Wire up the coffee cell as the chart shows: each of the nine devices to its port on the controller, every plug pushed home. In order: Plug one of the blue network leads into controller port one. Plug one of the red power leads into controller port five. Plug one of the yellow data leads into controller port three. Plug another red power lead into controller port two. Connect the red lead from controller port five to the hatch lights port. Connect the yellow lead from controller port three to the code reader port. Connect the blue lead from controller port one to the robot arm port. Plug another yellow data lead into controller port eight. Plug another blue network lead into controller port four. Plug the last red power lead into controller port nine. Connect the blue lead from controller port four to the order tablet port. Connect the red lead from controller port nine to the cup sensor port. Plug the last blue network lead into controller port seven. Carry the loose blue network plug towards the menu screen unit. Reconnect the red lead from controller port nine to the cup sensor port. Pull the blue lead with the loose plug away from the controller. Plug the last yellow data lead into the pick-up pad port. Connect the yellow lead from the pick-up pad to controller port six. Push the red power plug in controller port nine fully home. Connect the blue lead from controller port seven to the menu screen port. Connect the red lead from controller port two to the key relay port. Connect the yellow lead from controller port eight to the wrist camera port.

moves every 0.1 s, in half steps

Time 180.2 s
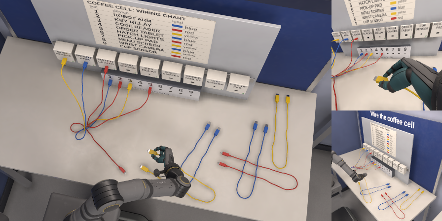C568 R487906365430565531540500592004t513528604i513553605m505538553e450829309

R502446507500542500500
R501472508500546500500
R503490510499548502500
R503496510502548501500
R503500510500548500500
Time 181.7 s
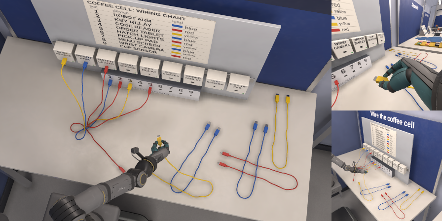C568 R492896374491564576599499512004t512528604i513553605m505538552e424819295

R534502534500538500500
R541506542500538500500
R546520561502536501500
R549540583499532502500
R546560601499524502500e581540595
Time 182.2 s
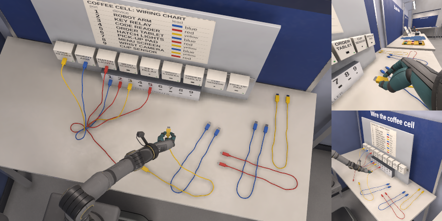C568 R501899385511564576599500486004t512528604i513553605m505538552e431821305

R540570609497516500500
R533574611
R529574613501504498500
R527570612
R527566612
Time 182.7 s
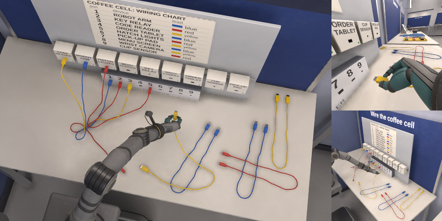C568 R508914409516565575598500479004t512528604i513553605m505538552e446835326

R525554602
R522542590
R518526569t503515495
R514516551
R510506530
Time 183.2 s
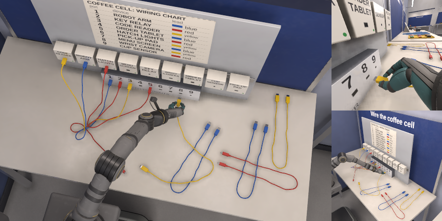C568 R512923427516564575598500479004t513528604i513553605m505538552e450849339

hold
hold
R502498501
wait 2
R500500500
hold
R499498502498500499500
